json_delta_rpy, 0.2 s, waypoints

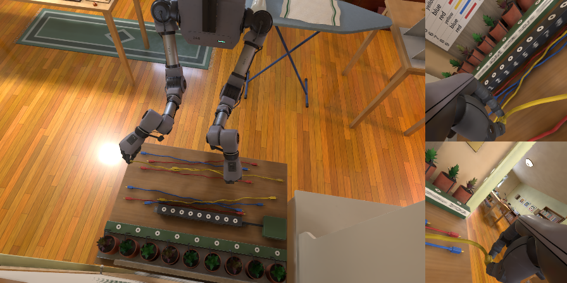R 661 -271 111, 28 -27 -92, 81 -44 38, 0, tips 15 36 124, 21 56 125, 5 45 63, -12 43 56, -28 40 51. L 667 197 86, -3 21 -98, -100 -8 1, 0, tips 13 -35 124, 21 -55 126, 5 -45 63, -12 -43 55, -28 -40 51. Base. Camera 1078 140 1158, -48 -4 -87, -15 99 3

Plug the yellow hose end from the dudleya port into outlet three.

{"right": {"position": {"x": -22.4, "y": -9.4, "z": 10.0}, "rotation": {"roll": 14.6, "pitch": -4.2, "yaw": -12.5}, "thumb": {"thumb_x": 6.3, "thumb_y": 23.2, "thumb_z": -9.1}, "index": {"index_x": -2.0, "index_y": -21.9, "index_z": -10.9}, "middle": {"middle_x": 0.0, "middle_y": 0.1, "middle_z": 0.0}, "ring": {"ring_x": 0.1, "ring_y": 0.1, "ring_z": 0.0}, "little": {"little_x": 0.2, "little_y": 0.1, "little_z": 0.0}}, "left": {"position": {"x": -11.7, "y": -36.9, "z": 16.1}, "rotation": {"roll": -14.6, "pitch": 3.3, "yaw": -1.6}, "thumb": {"thumb_x": 7.1, "thumb_y": -22.4, "thumb_z": -8.9}, "index": {"index_x": -2.0, "index_y": 21.8, "index_z": -10.3}, "ring": {"ring_x": 0.2, "ring_y": 0.8, "ring_z": 0.6}, "little": {"little_x": 0.3, "little_y": 0.4, "little_z": 0.0}}, "base": {"forward": 0.1, "left": 0.0, "turn_left": 0.0}}
